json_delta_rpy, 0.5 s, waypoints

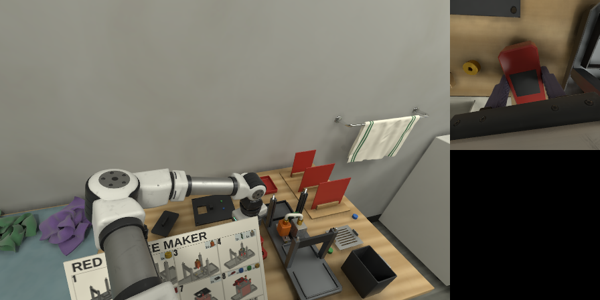R 652 -199 31, 0 0 -100, 27 -96 0, 54. Base. Camera 256 -20 679, 80 -19 -57, -23 -97 0

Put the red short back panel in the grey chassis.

{"arm": {"position": {"x": 0.1, "y": -0.1, "z": 7.3}, "rotation": {"roll": 0.0, "pitch": -0.1, "yaw": 0.5}, "grip": 0.61}, "base": {"forward": 0.1, "left": -0.1, "turn_left": 0.0}}
